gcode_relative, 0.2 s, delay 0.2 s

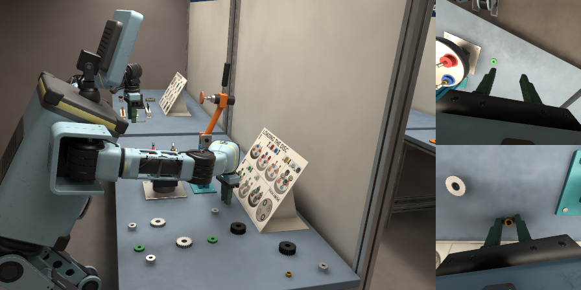R 619 -69 16, 0 0 -100, -2 100 0, 29. L 349 357 262, 0 0 -100, 0 100 0, 52. Base. Camera -67 -1279 719, 44 84 -32, 89 -45 6

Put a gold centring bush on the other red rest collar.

T1 G91 G1 X0.0 Y0.0 Z0.0 A0.0 B0.0 C0.0 S20.5
